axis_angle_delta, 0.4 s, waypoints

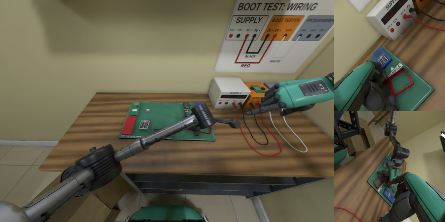R 410 -325 188, 34 3 -94, -1 100 3, 72, tips 15 -12 123, 15 106 124, 6 43 75, -10 40 66, -21 39 60. L 480 -149 11, 0 1 -100, -96 26 0, 27, tips 17 -18 107, 16 -75 108, 6 -44 67, -10 -41 59, -22 -40 54. Base. Head 0 36. Camera 162 0 454, 70 0 -72, 0 -100 0

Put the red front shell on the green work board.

right gripper: 7.1; thumb: 0.0 0.0 0.0; index: 0.0 0.0 0.0; middle: 0.0 0.0 0.0; ring: 0.0 0.0 0.0; little: 0.0 0.0 0.0
left position: -0.1 0.0 1.9; gripper: 1.2; thumb: 0.0 -0.4 -0.1; index: 0.0 0.4 -0.1; middle: 0.0 0.0 0.0; ring: 0.0 0.0 0.0; little: 0.0 0.0 0.0
